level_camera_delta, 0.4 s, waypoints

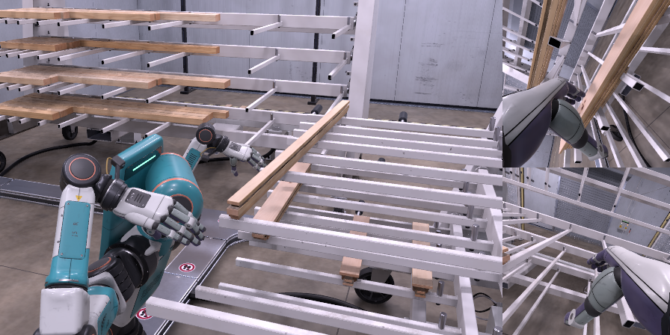R -144 485 893, 43 86 27, 86 -30 -42, 93, tips 15 -10 122, 21 103 119, 4 105 123, -13 105 119, -28 102 98. L -1 682 1730, 36 88 30, -89 24 39, 93, tips 15 10 122, 21 -103 119, 4 -105 123, -13 -106 119, -28 -102 98. Camera 1008, 0 36 93, 100 -1 0

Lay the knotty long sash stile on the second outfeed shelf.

R501500500500500500500t500500500i500500500m500500500r500500500 L489499502500500500499t500500500i500500500m500500500r500500500l500501500
